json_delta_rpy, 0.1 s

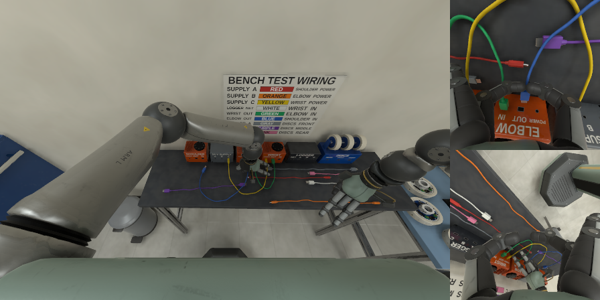R 345 -400 163, 5 17 -98, -82 58 6, 15, tips 0 -17 129, 23 100 131, 0 16 131, -23 96 135. L 532 -121 32, 18 -7 -98, 1 100 -7, 0, tips 0 11 128, 23 -101 131, 0 -6 130, -23 -104 128. Base. Head 0 51. Camera 131 -4 706, 63 0 -78, 0 -100 0

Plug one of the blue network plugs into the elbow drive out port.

{"left": {"position": {"x": 5.3, "y": -1.0, "z": 0.9}, "rotation": {"roll": 0.6, "pitch": 0.1, "yaw": 0.1}}}
